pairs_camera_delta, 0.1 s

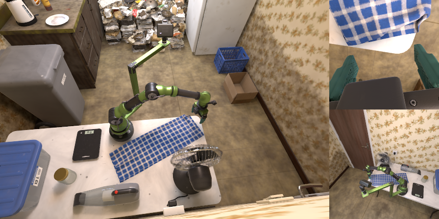R 229 47 1106, -3 54 84, -46 -75 47, 90. Camera 1819, 3 -55 -84

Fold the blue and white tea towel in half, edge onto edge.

position x=+0 y=+0 z=+1 rotation rx=+0.1 ry=+0.0 rz=-0.1
